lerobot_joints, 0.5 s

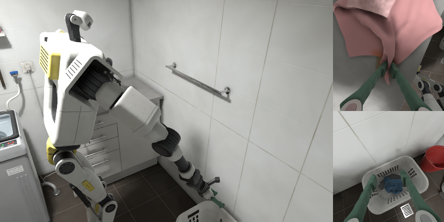R joints 59 32 -120 38 7 -17 -52, 588 -528 643, 62 -18 -77, -29 -96 0, 74. L joints 98 70 -122 94 -52 -5 -64, 394 568 866, 0 1 -100, 5 -100 -1, 4. Torso joints 554. Camera -217 -1198 1776, 48 73 -48, 84 -54 1
{"right_j1.pos": 59.0, "right_j2.pos": 31.7, "right_j3.pos": -119.9, "right_j4.pos": 37.8, "right_j5.pos": 6.5, "right_j6.pos": -17.0, "right_j7.pos": -51.7, "right_grip.pos": 60, "left_j1.pos": 98.0, "left_j2.pos": 69.9, "left_j3.pos": -121.6, "left_j4.pos": 94.1, "left_j5.pos": -51.8, "left_j6.pos": -5.5, "left_j7.pos": -64.0, "left_grip.pos": 3, "t1.pos": 554.2}

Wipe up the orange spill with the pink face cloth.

{"right_j1.pos": 59.0, "right_j2.pos": 31.7, "right_j3.pos": -119.9, "right_j4.pos": 37.9, "right_j5.pos": 6.5, "right_j6.pos": -17.0, "right_j7.pos": -51.8, "right_grip.pos": 60, "left_j1.pos": 97.4, "left_j2.pos": 71.8, "left_j3.pos": -121.6, "left_j4.pos": 96.8, "left_j5.pos": -55.8, "left_j6.pos": -5.1, "left_j7.pos": -66.6, "left_grip.pos": 0, "t1.pos": 554.0}
